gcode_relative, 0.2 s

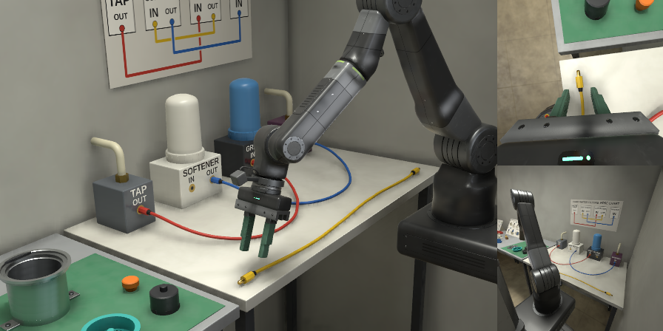R 284 513 66, 0 34 -94, 100 2 1, 40. Camera -518 1388 640, 65 -70 -31, -74 -67 -3

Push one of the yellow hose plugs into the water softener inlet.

G91 G1 X-1.0 Y0.9 Z-1.0
